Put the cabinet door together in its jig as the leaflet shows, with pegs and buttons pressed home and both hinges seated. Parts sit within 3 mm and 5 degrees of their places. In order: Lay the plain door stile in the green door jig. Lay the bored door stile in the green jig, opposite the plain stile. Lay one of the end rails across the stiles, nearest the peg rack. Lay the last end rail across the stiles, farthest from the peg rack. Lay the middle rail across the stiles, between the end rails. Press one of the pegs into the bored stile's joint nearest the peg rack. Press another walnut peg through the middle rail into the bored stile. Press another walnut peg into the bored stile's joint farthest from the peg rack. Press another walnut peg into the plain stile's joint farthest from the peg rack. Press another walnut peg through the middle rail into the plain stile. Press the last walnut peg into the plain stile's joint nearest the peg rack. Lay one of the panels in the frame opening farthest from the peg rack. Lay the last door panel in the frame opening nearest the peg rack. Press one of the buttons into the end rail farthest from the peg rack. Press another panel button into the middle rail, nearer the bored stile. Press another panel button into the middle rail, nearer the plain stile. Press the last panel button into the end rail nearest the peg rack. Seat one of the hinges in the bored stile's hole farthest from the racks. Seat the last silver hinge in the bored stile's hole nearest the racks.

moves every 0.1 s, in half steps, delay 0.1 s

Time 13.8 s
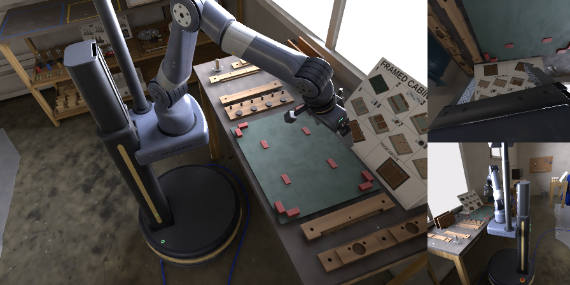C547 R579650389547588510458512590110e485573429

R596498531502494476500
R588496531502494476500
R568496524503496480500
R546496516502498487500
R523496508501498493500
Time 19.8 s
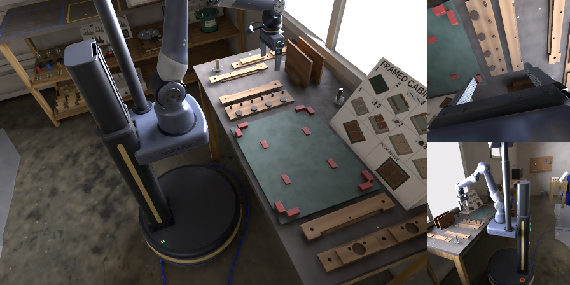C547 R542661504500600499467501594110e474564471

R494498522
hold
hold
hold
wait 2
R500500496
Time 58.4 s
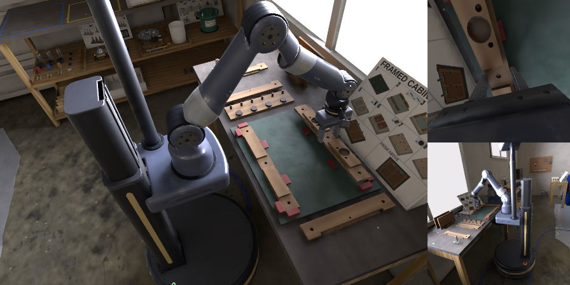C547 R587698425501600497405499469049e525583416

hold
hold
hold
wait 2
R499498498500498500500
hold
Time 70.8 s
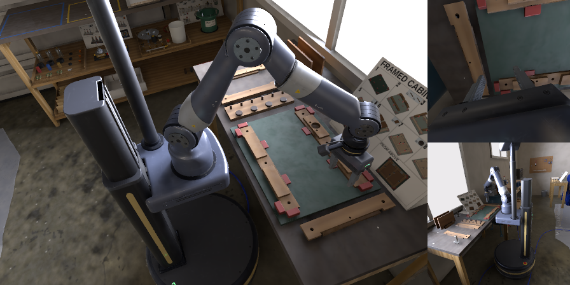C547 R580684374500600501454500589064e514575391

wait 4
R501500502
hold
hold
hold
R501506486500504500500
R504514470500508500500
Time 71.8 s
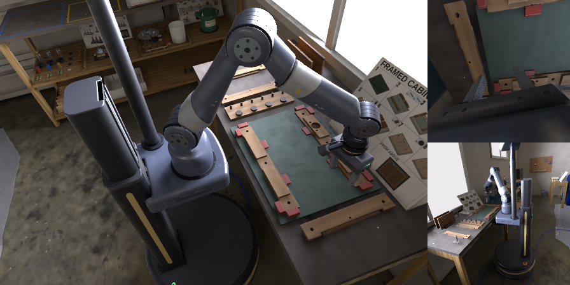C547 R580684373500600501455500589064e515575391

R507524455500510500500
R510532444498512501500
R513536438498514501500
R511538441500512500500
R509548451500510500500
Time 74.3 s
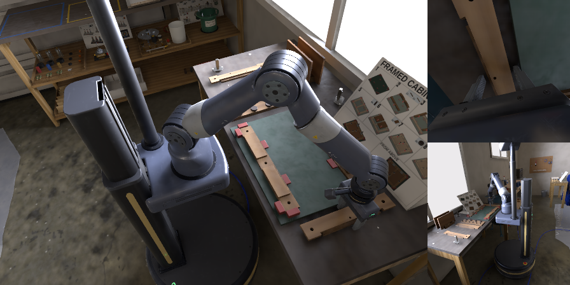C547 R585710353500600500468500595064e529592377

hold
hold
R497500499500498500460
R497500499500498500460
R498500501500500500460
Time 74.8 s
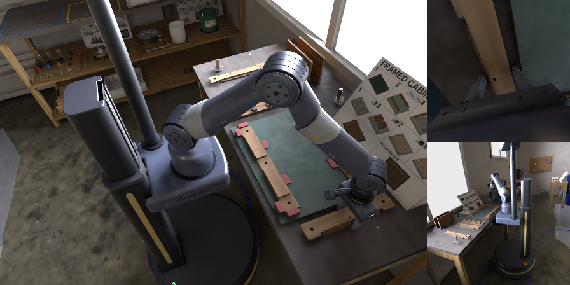C547 R584711353500600500468500595051e529592377

R500500500500500500460
R500500500500500500490
R500500500500500500490
R498500501500500500490
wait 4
R498480501
R497456502
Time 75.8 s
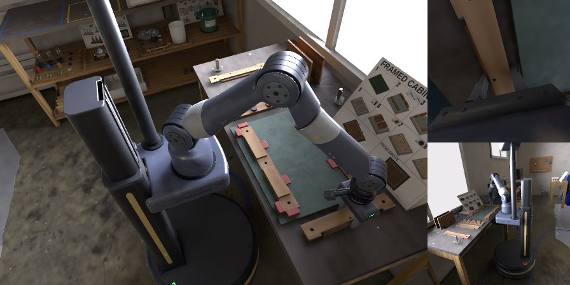C547 R584709353500600500468500595050e529592377

R495430507
R490422519
R481436543501502502500
R471458567
R467482580503500501500
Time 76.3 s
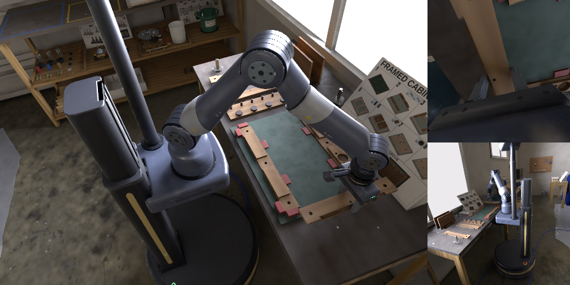C547 R581694362499600500468500595050e520581384

R467494588504500503500
R464498587
R466498586504500503500
R466498583
R466498583504500503500
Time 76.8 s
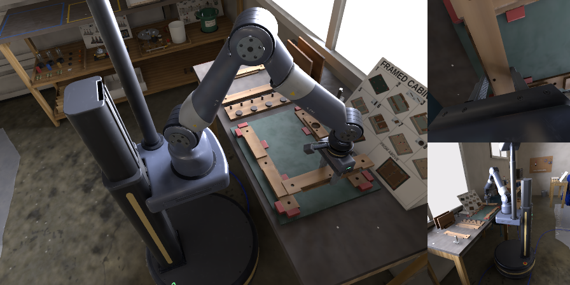C547 R571693388498600503469497595050e514574395

R466498583
R469500584504500503500
R468500587
R468498587504500503500
R468496587
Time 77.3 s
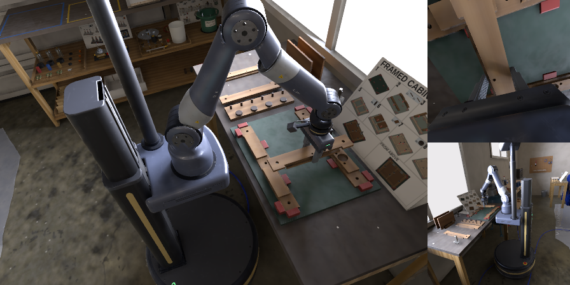C547 R563693409496600505469494595050e510571405

R465496584504502503500
R463496585
R463496585504500503500
R465496589
R469496584504500503500
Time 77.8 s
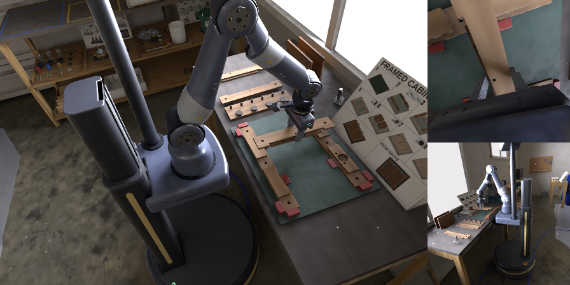C547 R554692433494600507470492595050e505569415

R469500584
R467508585504500503500
R468524582
R472536573
R479532553
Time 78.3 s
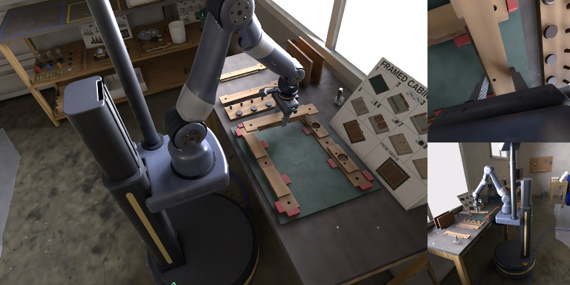C547 R546697455493599508470490595050e505571427

R486522536
R494512517
hold
hold
R499496498
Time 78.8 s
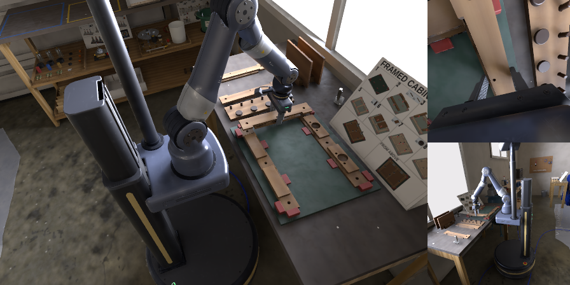C547 R544701460492599509470490595050e507573430

hold
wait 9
R499500498
R499502498
R498506497
R496508497
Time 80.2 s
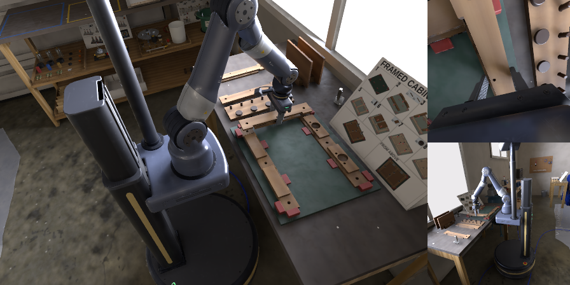C547 R544701460493599509470490595050e507573430

R496510497
R499510498
R499510498
R499506498
R498502497
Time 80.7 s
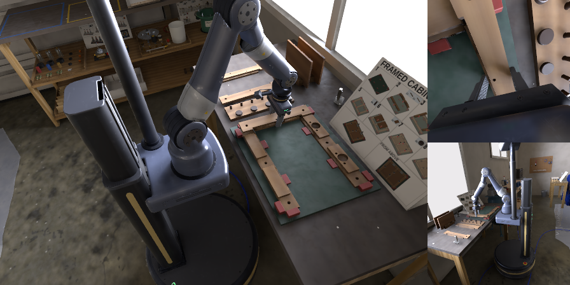C547 R544704460493599509470490595050e509575431

hold
hold
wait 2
R502498499
hold
R502498499
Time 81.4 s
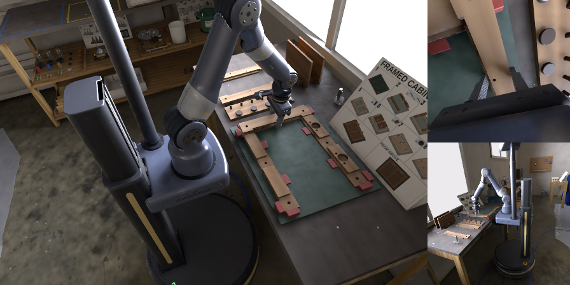C547 R544705459492599509470490595050e509575431

hold
R503498501
hold
R503498501
R499498498
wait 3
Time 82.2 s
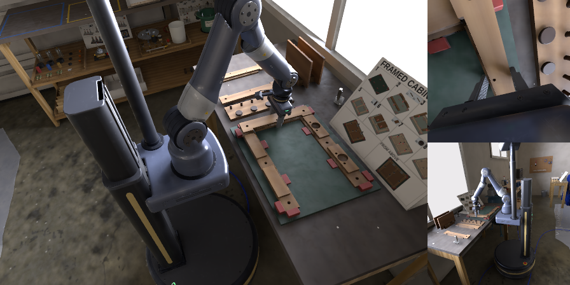C547 R544704460493599509470490595050e509575431

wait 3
R499500498501500497500
hold
R501500497501500497500
R502502499
R501502497501500497500
hold
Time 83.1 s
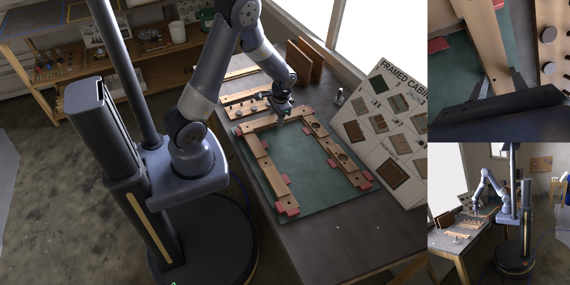C547 R545705459495599509469490595050e509575431

hold
R500500500501500497500
hold
hold
hold
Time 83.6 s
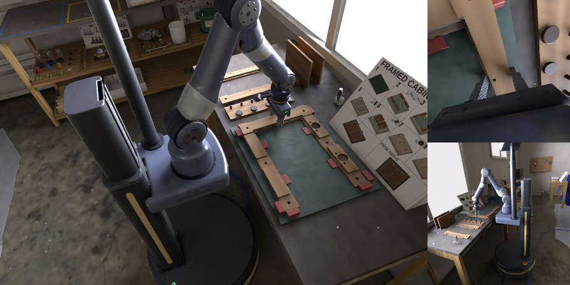C547 R545706459496599509469490595050e509575431

hold
R501498497
hold
R501498497
R501498497
R502498495
R502498495
R502498495
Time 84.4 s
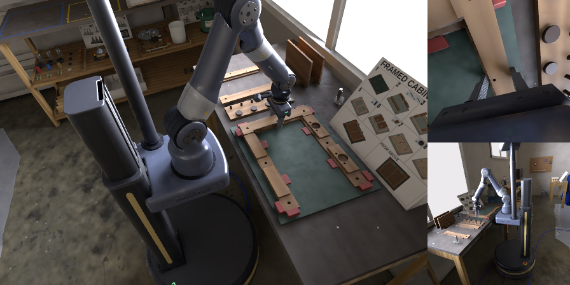C547 R545706459496599510469490595050e509575431

hold
R499498498
hold
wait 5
R501498497498500497500
R501500497495500496500
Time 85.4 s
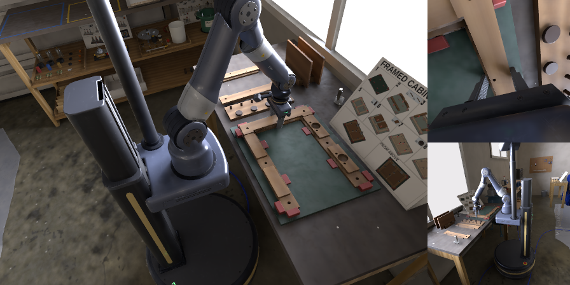C547 R545706459497600509469491595050e509575431

R501500497494500497500
R499500498494500497500
R499500498494500497500
R499500498494500497500
R501502497495500498500
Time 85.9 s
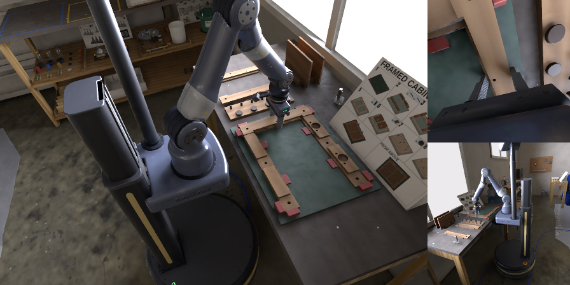C547 R545706459500600502469498595050e508575433

R499502498495500498500
R499502498
R499502498
R501502497
R499504498
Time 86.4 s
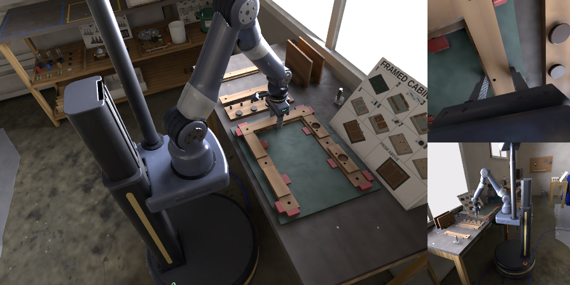C547 R545707459501600500469500595050e508576435

hold
R502504499
R502504499
R499498498500500500500
R499498498
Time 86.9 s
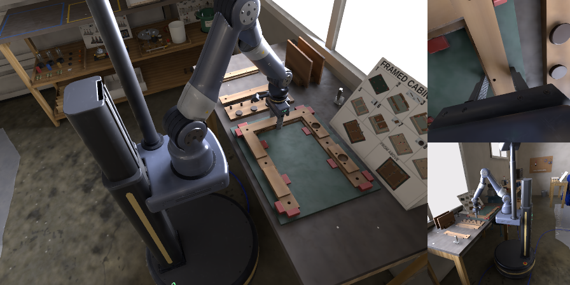C547 R545708459500600500469500595050e509576435

hold
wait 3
R500498500500500500514
hold
R499500498
hold
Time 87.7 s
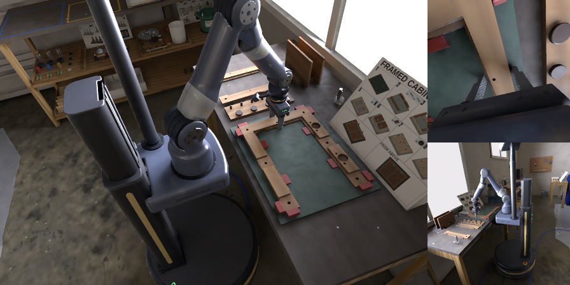C547 R545707459500600500469500595064e509576435

hold
hold
R499480498
R500460500
R497442502501500497500
R493434508
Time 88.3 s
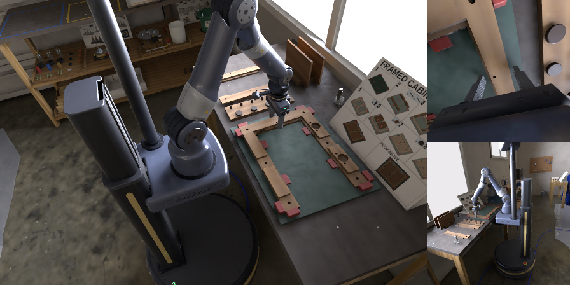C547 R545700459501600500469500595064e504572432

R484440529500500500500
R477456549
R471472562
R469478568
R468484569
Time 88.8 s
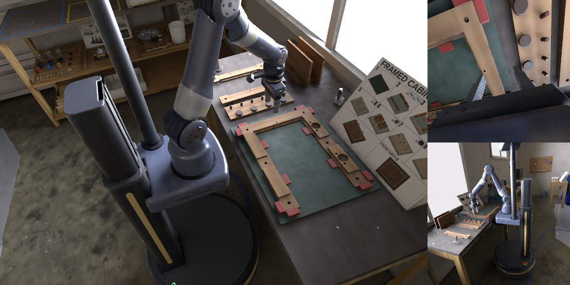C547 R539690471501600500469500595064e495569433

R468486566
R476488550
R482490533
R490496515
hold
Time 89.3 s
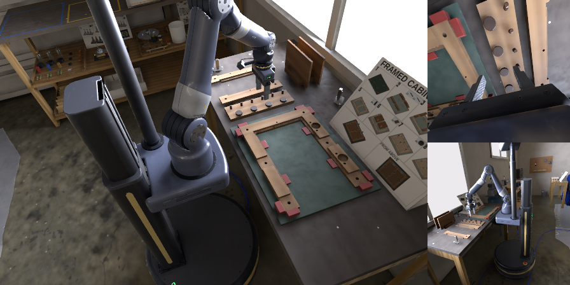C547 R533687485501600500469501595064e492570438

hold
hold
hold
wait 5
R496502518
R490506540
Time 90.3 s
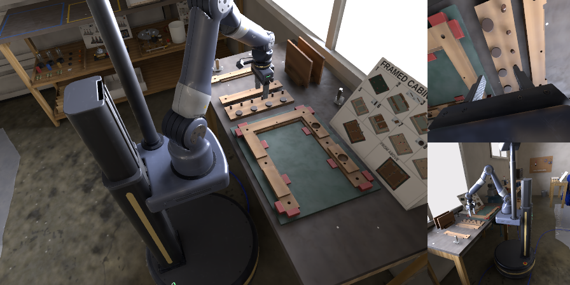C547 R533687486501600500469500595064e493570439

R481512561500498500500
R475514574
R474518576
R475524574
R478540563501500502500
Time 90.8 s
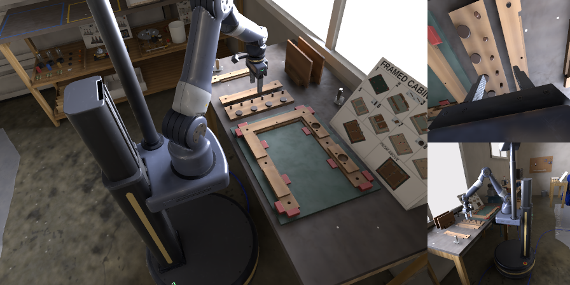C547 R527691504501600500468501595064e493577452

R485554547
R492554530
R494538515
R496518505
hold
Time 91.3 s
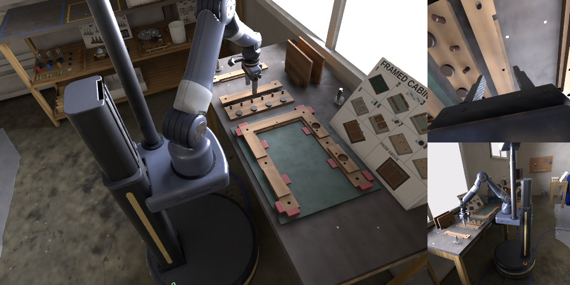C547 R524703514500600500468500595064e495585461

hold
hold
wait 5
R501506497
R501512497
R501516497
